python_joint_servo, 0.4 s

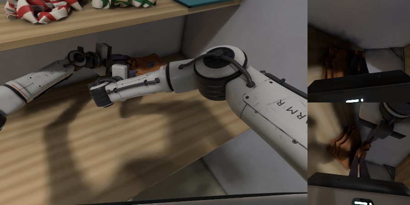R joints 86 -15 -115 66 32 -87 24, 631 60 903, 87 -26 -42, 41 -12 91, 6. L joints 66 30 -73 59 -72 23 48, 754 106 903, 67 -61 -42, 30 -28 91, 7. Torso joints 333. Base. Head -3 52. Camera 145 -4 1296, 62 -3 -78, -5 -100 0
right.servo_j([1.499, -0.265, -1.999, 1.152, 0.561, -1.516, 0.415])
right.gripper.move(0.006)
left.servo_j([1.158, 0.528, -1.273, 1.031, -1.264, 0.408, 0.840])
left.gripper.move(0.007)
torso.move(0.333)
base.move(0.000, 0.000, 0.000)
head.move(-0.052, 0.901)

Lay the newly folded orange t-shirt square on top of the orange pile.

right.servo_j([1.460, -0.277, -1.970, 1.100, 0.594, -1.466, 0.374])
right.gripper.move(0.007)
left.servo_j([1.182, 0.521, -1.319, 0.991, -1.283, 0.471, 0.872])
left.gripper.move(0.004)
